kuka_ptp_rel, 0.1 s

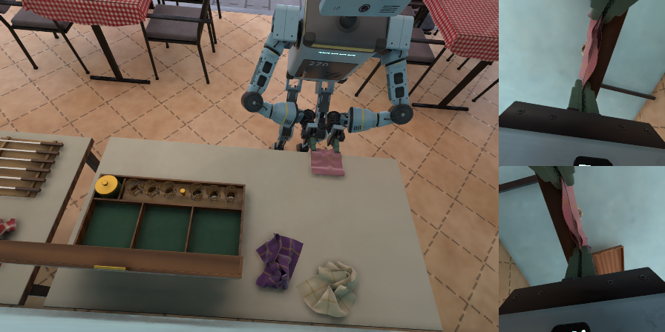R joints 76 25 -103 108 -53 -92 13, 496 -54 3, 99 7 8, -8 0 100, 3. L joints 80 24 -108 108 -51 -95 15, 496 56 5, 99 -7 8, 8 0 -100, 3. Torso joints 371. Base. Camera 1206 -387 1022, -50 3 -86, -5 100 6

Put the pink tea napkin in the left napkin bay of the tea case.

R: PTP_REL {A1 1.06, A2 0.35, A3 0.35, A4 2.05, A5 2.65, A6 -0.36, A7 -1.24}
R: GRIP(6.0)
L: PTP_REL {A1 1.14, A2 0.40, A3 0.50, A4 1.95, A5 2.64, A6 -0.05, A7 -1.21}
L: GRIP(5.2)
